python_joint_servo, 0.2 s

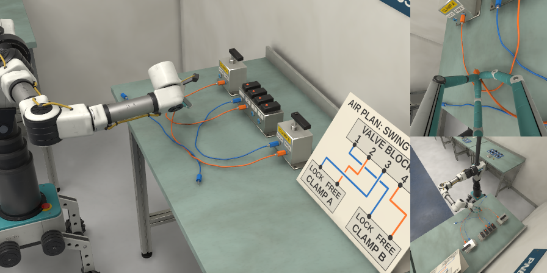R joints 125 87 -114 92 -50 67 -63, 580 -365 953, 36 61 -70, -36 -61 -71, 2, tips 0 -5 198, 9 3 199, -8 3 199. Torso joints 217. Base. Camera 63 -1983 1947, 29 78 -56, 93 -36 -1
arm.servo_j([2.190, 1.519, -1.993, 1.603, -0.866, 1.170, -1.100])
arm.gripper.move(0.002)
arm.move_thumb(0.000, -0.005, 0.198)
arm.move_index(0.009, 0.003, 0.199)
arm.move_middle(-0.008, 0.003, 0.199)
torso.move(0.217)
base.move(0.000, 0.000, 0.000)

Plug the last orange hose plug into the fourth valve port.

arm.servo_j([2.189, 1.589, -1.963, 1.638, -1.007, 0.995, -0.831])
arm.gripper.move(0.000)
arm.move_thumb(0.000, -0.002, 0.197)
arm.move_index(0.000, 0.000, 0.195)
arm.move_middle(0.002, -0.001, 0.196)
